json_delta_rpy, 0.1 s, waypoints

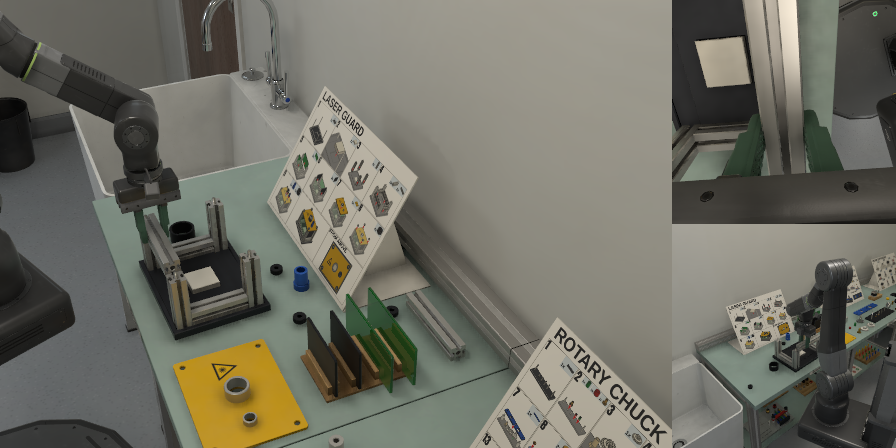R 299 -261 1016, 0 -1 -100, -94 34 0, 30. Base. Camera -377 -1413 1923, 59 58 -57, 70 -72 -1

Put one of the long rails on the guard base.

{"arm": {"position": {"x": 0.2, "y": 1.1, "z": -3.0}, "rotation": {"roll": -0.5, "pitch": 0.3, "yaw": 0.0}, "grip": 0.00}, "base": {"forward": 0.3, "left": 0.8, "turn_left": 0.0}}
